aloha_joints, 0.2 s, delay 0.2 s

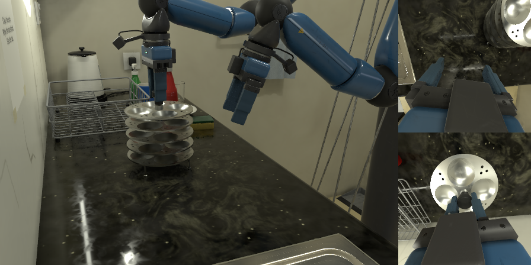R joints -21 49 56 0 -104 -170, 654 3 193, 0 0 -100, -18 98 0, 32. L joints -6 7 121 1 -108 -2, 508 170 184, 34 -5 -94, -14 -99 0, 94. Torso joints 802. Base. Camera 772 909 403, -23 -92 -32, -97 24 0
[-0.099, 0.118, 2.109, 0.016, -1.878, -0.035, 1.00, -0.363, 0.849, 0.972, 0.000, -1.819, -2.961, 0.35, 0.802, 0.000, 0.000, 0.000]

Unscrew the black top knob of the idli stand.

[-0.100, 0.119, 2.109, 0.015, -1.879, -0.034, 1.00, -0.362, 0.847, 0.972, 0.001, -1.819, -2.963, 0.47, 0.802, 0.000, 0.000, 0.000]
